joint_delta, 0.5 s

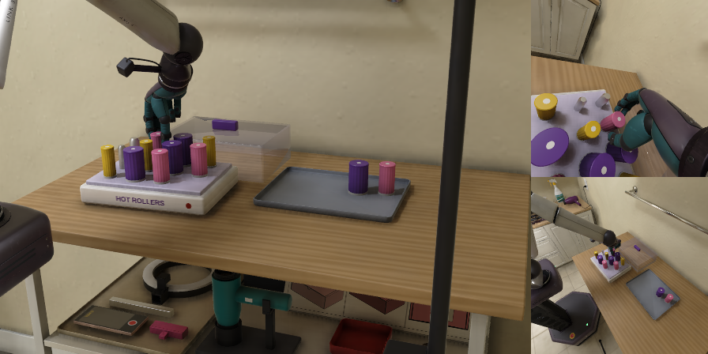R joints 13 30 -14 98 56 54 -104, 545 -84 102, 1 2 -100, 71 70 2, 41, tips 15 19 125, 24 75 126, 6 75 125, -10 40 66, -22 39 59. Torso joints 596. Base. Camera -653 -699 488, 90 29 -34, 30 -95 -2

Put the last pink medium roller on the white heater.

R496464486472460545555501t500499500i499500500m500500500r500500500l500501499 B500500500
